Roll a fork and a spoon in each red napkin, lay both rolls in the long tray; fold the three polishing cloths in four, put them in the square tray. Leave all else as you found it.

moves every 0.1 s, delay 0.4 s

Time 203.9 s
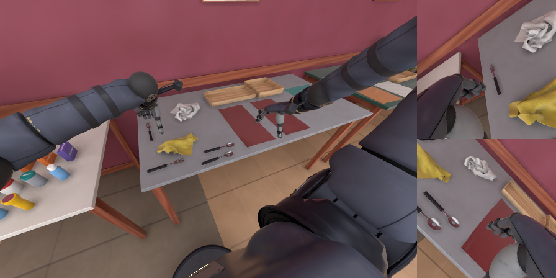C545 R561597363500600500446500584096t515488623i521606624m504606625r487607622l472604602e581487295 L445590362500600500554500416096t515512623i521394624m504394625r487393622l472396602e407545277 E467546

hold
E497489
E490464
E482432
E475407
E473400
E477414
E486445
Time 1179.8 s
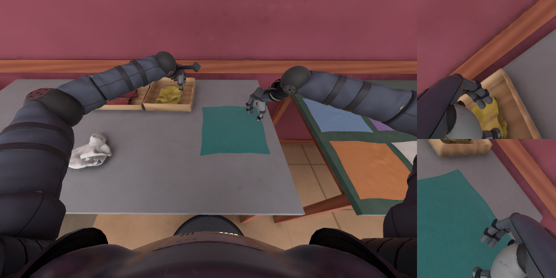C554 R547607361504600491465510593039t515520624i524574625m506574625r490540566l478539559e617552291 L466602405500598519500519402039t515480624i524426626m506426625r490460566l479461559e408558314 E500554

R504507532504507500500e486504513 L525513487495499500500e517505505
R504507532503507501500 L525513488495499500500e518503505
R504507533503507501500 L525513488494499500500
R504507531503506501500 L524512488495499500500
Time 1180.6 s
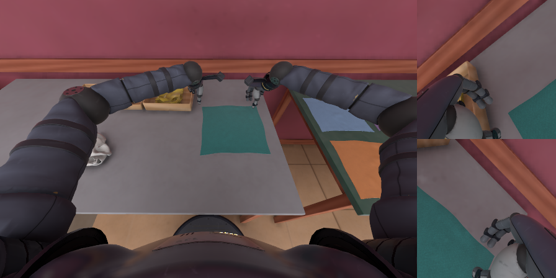C554 R550613389500600498484502599039t515520624i524574625m506574625r490540566l478539559e605555302 L488612393500600504502504400039t515480624i524426626m506426625r490460566l479461559e421560319 E500554

R500500500 L500499500
R500500500501500500500
hold
hold
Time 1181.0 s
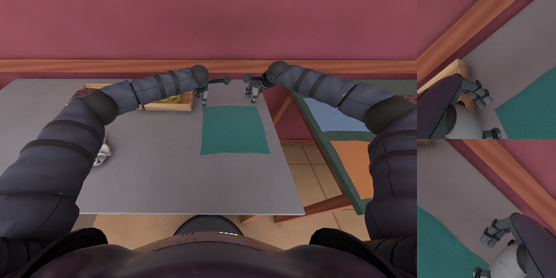C554 R551615395500600500489500599039t515520624i524574625m506574625r490540566l478539559e601557305 L492615391500600501503501400039t515480624i524426626m506426625r490460566l479461559e426561319 E500554

R505505499500501500500t500503500i500497500m500497500 L501505502500501500500t500499500i500501500
R510510498500503500500t500504500i500498500m500498500 L502510503t500494499i500503499m500502499r500500499
R514514498500505500500t500502500i500498500m500498500 L503515505500502500500t500497500i500503500m500503500r499500500
R515516498500505500500t500503500i500499500m500498500 L503516506t500496500i500502500m500502500
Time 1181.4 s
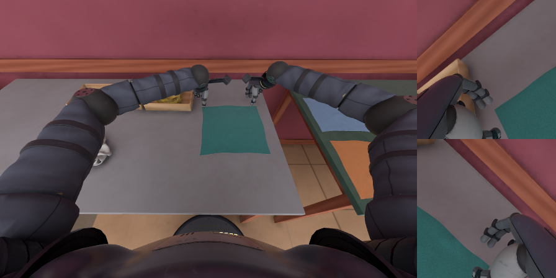C554 R551615395500600501489499599039t515520624i524574625m506574625r490540566l478539559e601557305 L492615391500600501503501400039t515480624i524426626m506426625r490460566l479461559e426561319 E500554

R512514498500504500500t500499500i500501500m500499500 L502513504500502500500t501492499i500504500m500504499r500499498l500499498
R508508498t500504500i500498500m500498500e503499498 L501508502t500501500i501500500m500501500r500499500l500500501
R504504499500501500500t500499500i500499500m500501500e502498498 L500504501i500499500r500500501l500500501
Rm500501500 Lm500498501
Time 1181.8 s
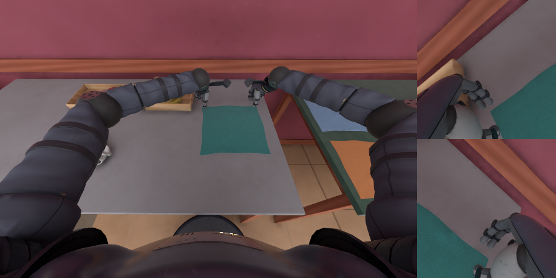C554 R556620395500600501494499600034t515523624i524572625m506571625r490540566l478539559e602558304 L493620392500600501501501400033t515477624i523429625m506428625r490460566l479461559e427563319 E500554

hold
hold
R500503499 L500503500
R500506499 L500506500
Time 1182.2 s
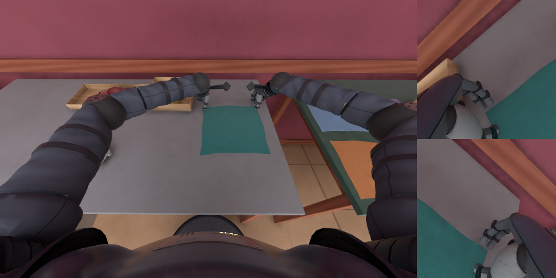C554 R559623394500600501497499600031t515524624i524570625m506571625r490540566l478539559e604560303 L494623393500600501499501400031t515476624i524430625m506430625r490460566l478461560e429566319 E500554

R500510500 L500510500
R499511500 L500511500
R499509500 L500509500
R500505500 L500505500
hold
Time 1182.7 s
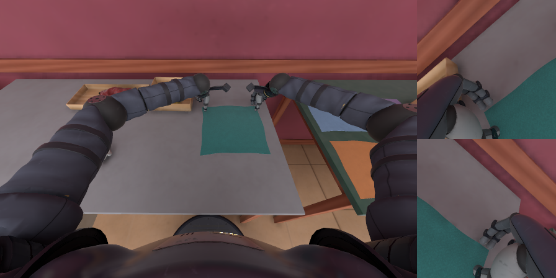C554 R559625394500600501497499600033t515522624i524570625m506571625r490540566l478539559e604560303 L494625393500600501499501400033t515477624i524429625m506429625r490460566l478461560e429567319 E500554

R501502500 L500503500
hold
Lt500500501
R500502500t500503500i500496500m500496500 Lt500496501i500504500m500504500
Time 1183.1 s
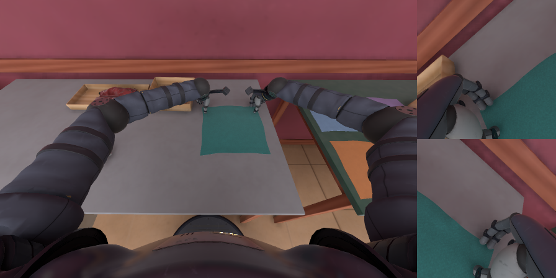C554 R559628394500600501497499600033t515522624i524570625m506571625r490540566l478539559e603562303 L494628394500600501499501400033t515477624i523429625m506429625r490460566l478461560e430569319 E500554

R500502499t500504500m500495500 L500503499t500495500m500505500
R500502498i500496500m500495500 L500503498t500494500i500505500m500505500
R501502498t500504500i500496500m500495500 L499503498t501494500i500505500m500505500
R501502498i500496500m500495500 L499503498i500505500m500505500
R500502498t500503500i500495500m500495500 L499503498t500495500i500505500m500505500
R500502498t500503500i500495500m500495500 L500503498t500494500i500505500m500505500
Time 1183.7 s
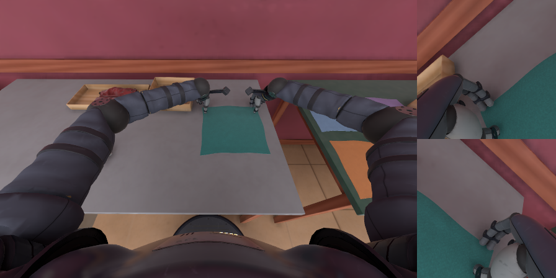C554 R559628394500600501497499600028t515524624i524568625m506568625r490540566l478539559e603562303 L494628394500600501499501400028t514475625i524432625m506432625r490460566l478461560e430569319 E500554

R501502498t500503500i500495500m500495500 L500503498t500494500i500505500m500505500
R501502498t500503500i500495500m500495500 L499503498t501494500i500505500m500505500
Rt500504500i500495500m500495500 Lt501494500i500505500m500506500
R500502499i500495500m500495500 Lt500494500i500505500m500506500
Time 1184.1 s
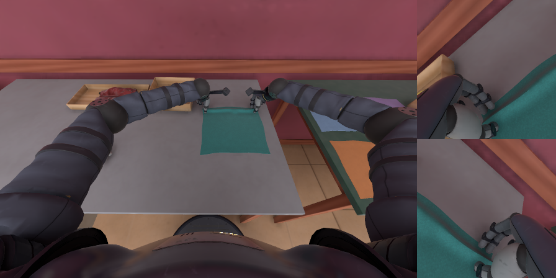C554 R559628393500600501497499600019t515528624i524563625m506562625r490540566l478539559e604562303 L494628393500600501499501400017t515470625i524438625m506438625r490460566l478461560e429569319 E500554

Rt500504500i500495500m500495500 L499503500t500494500i500506500m500506500
Rt500504500i500495500m500495500 Lt500492499i500506499m500506499
Rt500504500i500495499m500495500 Lt500493499i500507498m500506499
Rt500505500i500495499m500495500 Lt501491497i499505498m499505497r500500499l501500499
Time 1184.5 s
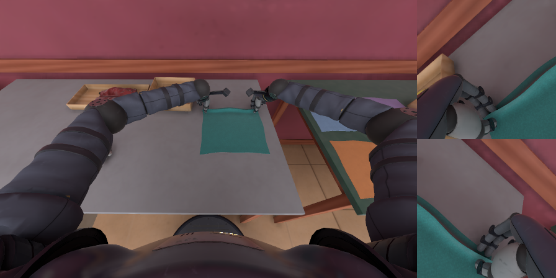C554 R559628392500600501497499600009t515532624i524556625m506556625r490540566l478539559e605562302 L494628392500600501499501400004t515463625i524444626m506445626r490460566l478461560e429569319 E500554

Rt500506500 Lt501487495i498506498m499507496r500500497l501500497
Rt500506498i499498499m499497498 Lt501484495i497507498m499508496
Rt500512497i498494498m499494497r500500498l501500498 Lr500500497l501500497
Rt501515495i498493497m499492496r500500497 Lr500500497l501499497
